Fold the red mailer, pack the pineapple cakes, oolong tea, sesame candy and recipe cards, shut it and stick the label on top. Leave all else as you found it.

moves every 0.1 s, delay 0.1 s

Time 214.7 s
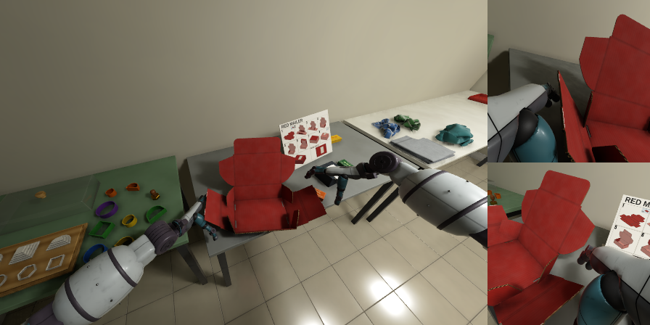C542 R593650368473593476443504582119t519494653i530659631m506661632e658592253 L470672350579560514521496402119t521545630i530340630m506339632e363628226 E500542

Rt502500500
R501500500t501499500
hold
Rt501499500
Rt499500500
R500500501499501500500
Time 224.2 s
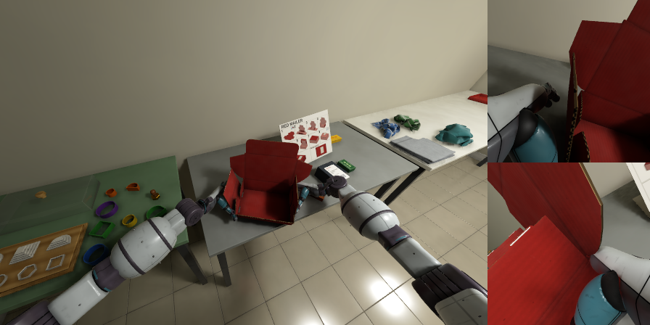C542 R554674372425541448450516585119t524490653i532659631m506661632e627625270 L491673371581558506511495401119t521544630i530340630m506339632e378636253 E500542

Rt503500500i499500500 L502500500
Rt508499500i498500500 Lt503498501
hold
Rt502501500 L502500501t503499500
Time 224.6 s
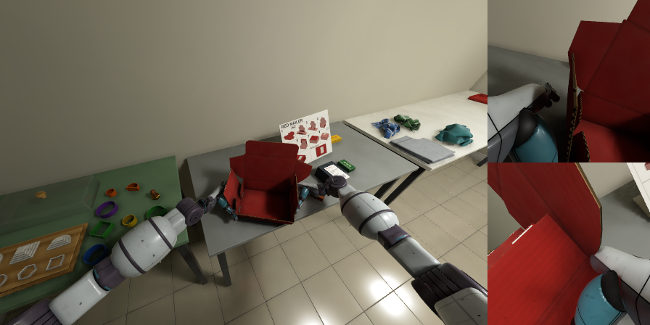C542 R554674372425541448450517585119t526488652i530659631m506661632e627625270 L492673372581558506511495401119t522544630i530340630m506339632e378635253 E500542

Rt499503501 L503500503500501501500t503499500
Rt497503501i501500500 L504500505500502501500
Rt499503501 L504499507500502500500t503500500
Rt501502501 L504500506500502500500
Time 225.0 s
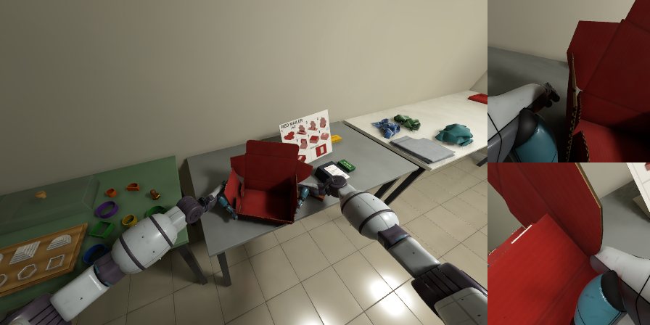C542 R554674372425541448450517585119t524489653i530659631m506661632e627625270 L492673373581559504508495400119t521543631i530340630m506339632e377634256 E500542

L504500506500502500500
L504500506500502500500
L504500506500502500500t504499500
L504500506499502501500
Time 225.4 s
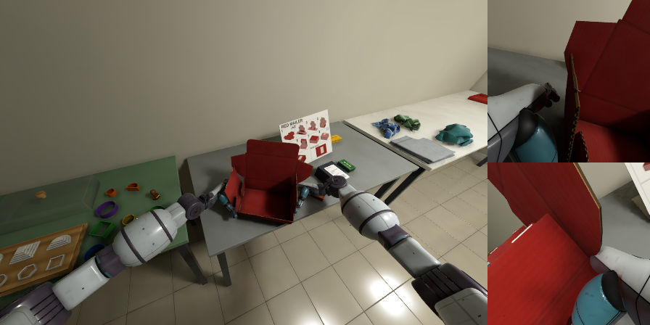C542 R554674372425541448450517585119t525489653i530660630m506661632e627625270 L493673375581558501504496400119t521545630i530340630m506339632e376631261 E500542

L505500506499502501500
Rt498501500 L505500506500502500500
Rt494500500 L505500505500501500500
Rt492500499 L505499506499501500500
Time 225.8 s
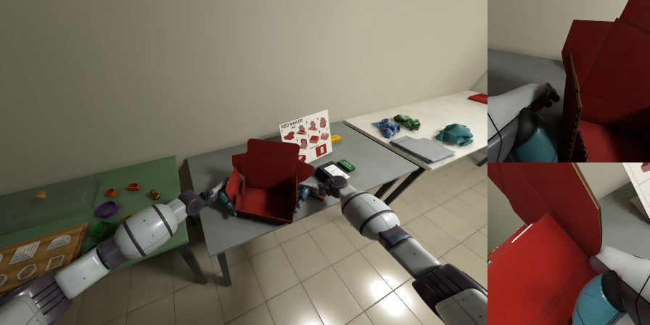C542 R554674372424541449451516586119t523490653i530661630m506661632e627625269 L494673377581558497499496400119t521545629i530340630m506339632e375627267 E500542

L506500506499502501500
L505500506
hold
L503500501500499500500t505498501
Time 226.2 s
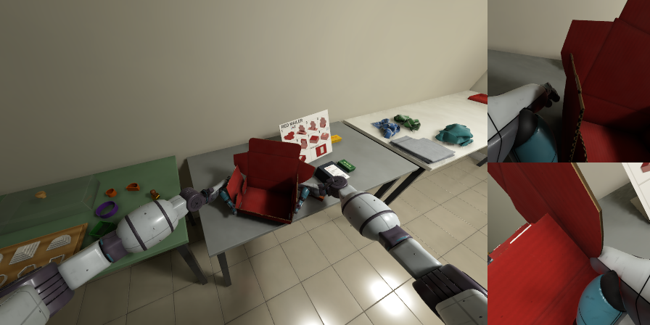C542 R554674372424541449451516586119t517490652i530661629m506661632e627625269 L495673378581559494496496400119t521545629i530340630m506339632e375625270 E500542

hold
hold
hold
L503501501499499501500
L505500501499501501500
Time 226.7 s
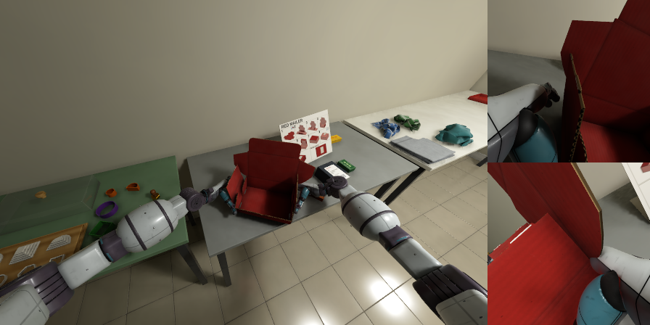C542 R554674372424541449451516586119t517490652i530661629m506661632e627625269 L495672379581558494495496400119t521545629i530340630m506339632e374625271 E500542

L506500500499502500500t505498502
L506500500500503500500
L506501500500503500500
L506499501500503501500t505497502
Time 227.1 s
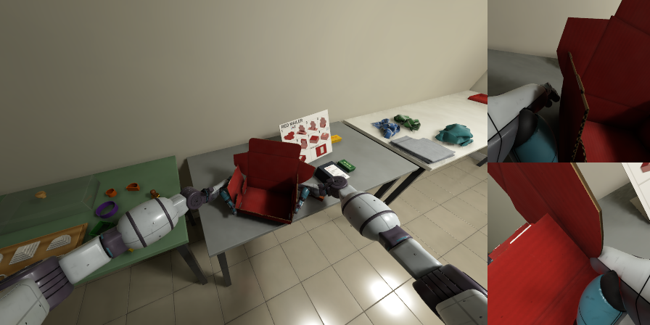C542 R554674372424541449451516586119t517490652i530661629m506661632e627625269 L496673378580558490490496401119t521545629i530340630m506339632e374622273 E500542

L506500501499502501500
L506500501499502500500
L506500501499502500500
L506500502t504497502i501501501
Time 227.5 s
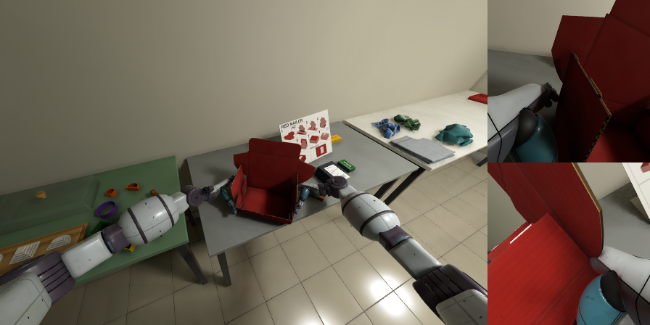C542 R554674372424541449451516586119t517490652i530661630m506661632e627625269 L497672378580558485485496401119t522545630i529340630m506339632e374621277 E500542

L506500502500501501500
L505500503
L505500503500500501500i502500500
L504501503t503497502
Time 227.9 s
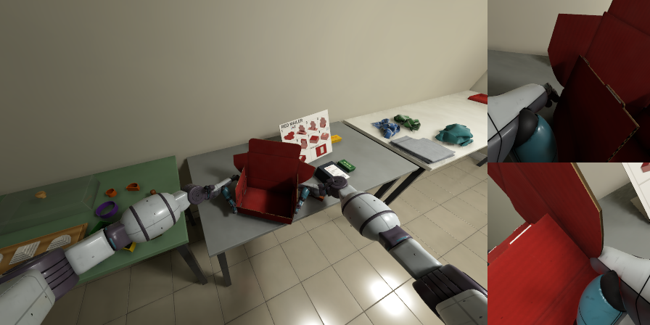C542 R554674372424541449451516586119t517490652i530661630m506661632e627625269 L498672379579559484483496402119t522545630i529341631m506339632e375621278 E500542

R496500498 L505500504e503498505
L505500504500499501500
L505500503
L506501503500499501500
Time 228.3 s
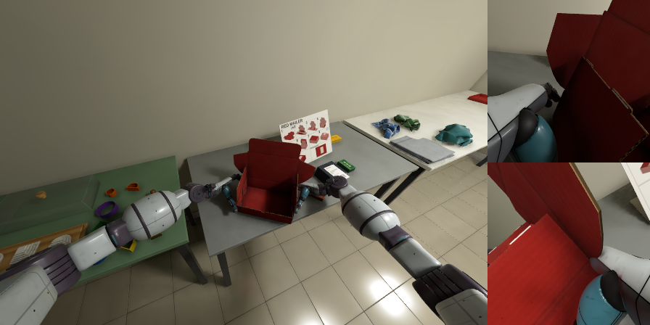C542 R555674372424541449452516586119t517490652i530661630m506661632e627625269 L499672380579559483482496402119t522545629i530341631m506339632e376620280 E500542

L506501503500499501500i500499500
Lt503496503
hold
Lt503495503
hold
L504500501t501494504i500505504m500504504
L502499502t501492507i500508508m500508507
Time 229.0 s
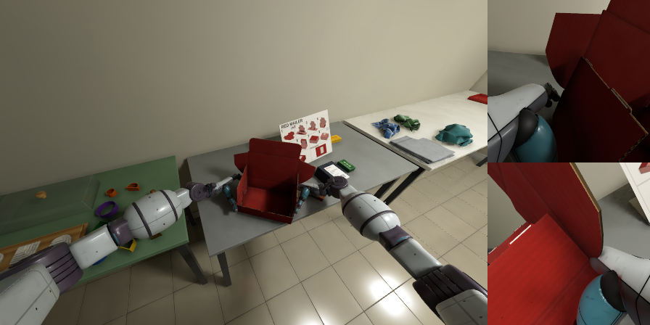C542 R555674373424541450452516586119t517490652i530661630m506661632e627625269 L499672381578560482481496402119t521545629i530339630m506339632e377620281 E500542

L500498503t501489510i500511510m500511509
L499497503t502487511i500514511m500511509
L499497502500500501500i501515511m500511509
L500498501t503489508i501509506m500505504
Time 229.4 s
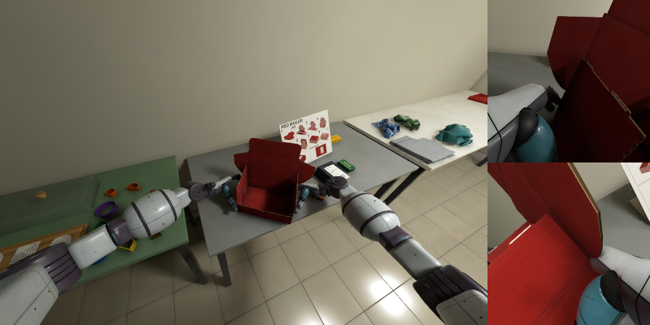C542 R554674372424541450452516586119t517490652i530661629m506661632e627625269 L498672381578560483482496402119t518542633i529347638m506350641e376619281 E500542

L498498501t502490507i500505504m500505504
L498499501t502493506i500503501m500501500
L499499501t502499499i500503501
Lt501501499i500504502m499502501
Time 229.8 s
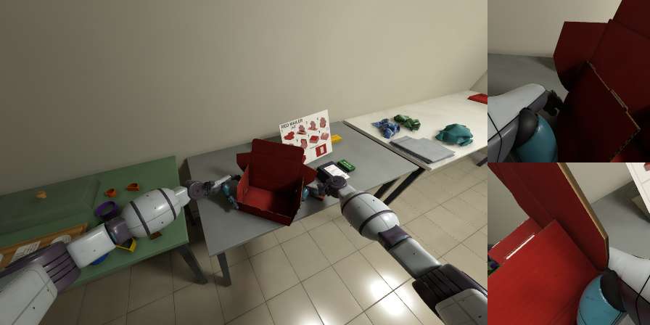C542 R554674372425542449451516585119t516488651i530661629m506661632e627625269 L497671382578560483481496402119t520531642i530357645m506357647e376619281 E500542

Lt501500499i500504502
Lt500498502i500506504m500505503
L500500499t500496502i500506503
Lt500494503i500507504m500504502
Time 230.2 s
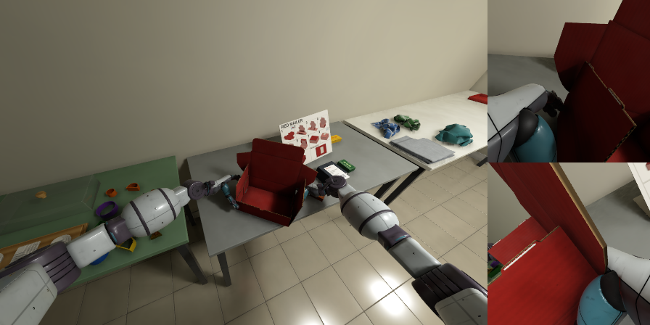C542 R554674372425542448450517585119t516487651i530660630m506661632e627625270 L497670382578560483482496402119t521530642i529359647m506359648e376619281 E500542

Lt500493502i500508503m500504502
Lt500493503i501508504m500504502
Li501508503m500504502
Lt500498501i501506503
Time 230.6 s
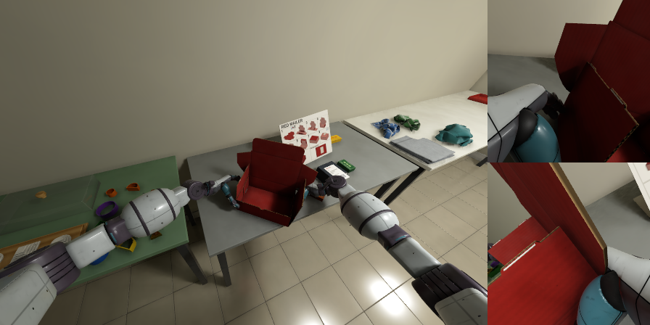C542 R554674372425542448450517585119t516487651i530660630m506661632e627625270 L497670382578560484482496402119t521523645i529364649m506365651e375619281 E500542

Lt501500500i501505502m500501501
Lt500501500i501504502
R499500500 Lt500502500m500500501
R498500501
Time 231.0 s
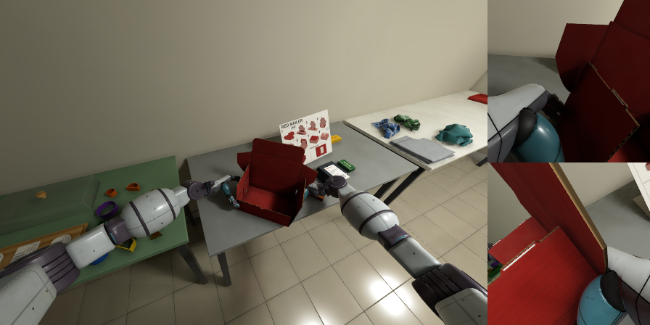C542 R554674372425542448450516585119t516487651i530660630m506661632e627625270 L497670382578560484483496402119t521524646i529365651m506367652e375619281 E500542

R497500501
R497500501 L501501499500501500500i501494496m500491495
R497500501
Lt500500499
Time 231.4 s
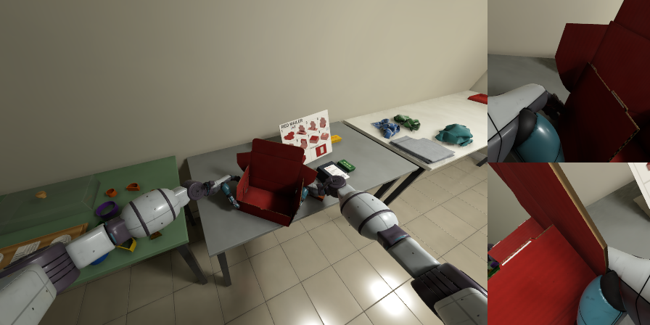C542 R553674372425542448450516585119t516487651i530661630m506661632e626625270 L497671382578560484483496402119t521525646i529361648m506360649e375619280 E500542

R498500500
Li501503502m500505503
R498500500 L501499500i501500500m500500499
Lm500499499
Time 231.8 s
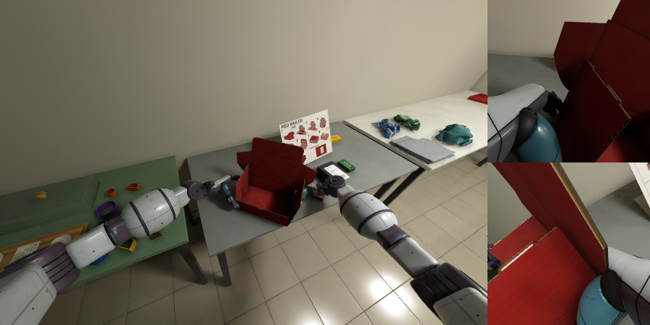C542 R553674372425542448450516585119t516487651i530661630m506661632e626625270 L497671382578560484483496402119t521525645i529359647m506360649e375619280 E500542

Lt500500501i501509505m500507504
Lt500501500i501500500m500499499
Lt501500500i501503502m500504502
R498500500 Li502508504m500504502
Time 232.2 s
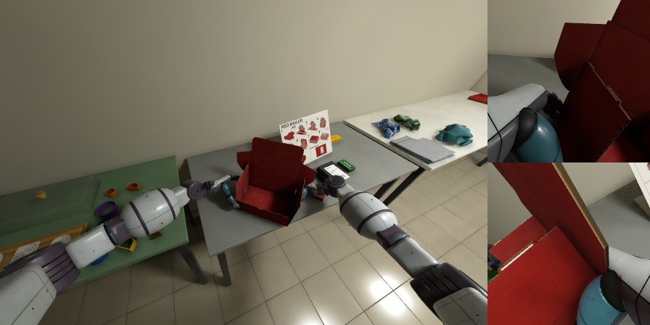C542 R552674372425542448450516585119t517487651i530661630m506661632e626625270 L497670382578560484483496402119t521525645i528360648m506362649e375619280 E500542

Lm500506504
hold
hold
hold
Lt500499501i501506503
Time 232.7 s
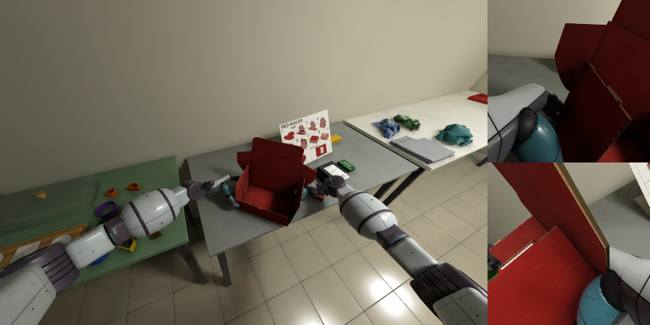C542 R552674372425542449451516585119t517487651i530661630m506661632e626625270 L497670382578560484483496401119t522525645i528362649m506367653e375619280 E500542

Li501504501m500498499
Lt501498502i501501500m500495498
Lt500497502i502498499m500494497
Li502501500
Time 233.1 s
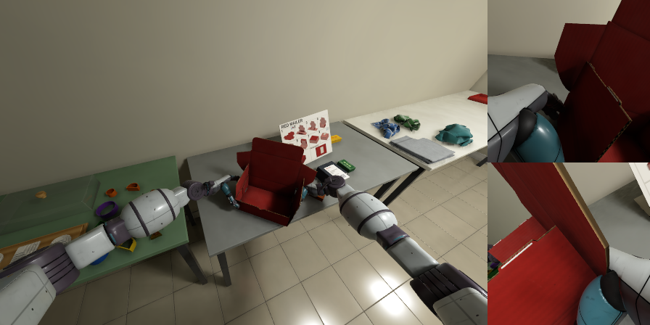C542 R552674372425542449450516585119t517487651i530661630m506661632e626625270 L497670382578560484483496402119t521524646i528361649m506364652e375619280 E500542

Lt500497501i502502500
R498500500500499500500 Lt501498501i502503500
Li502503501
Li503504501
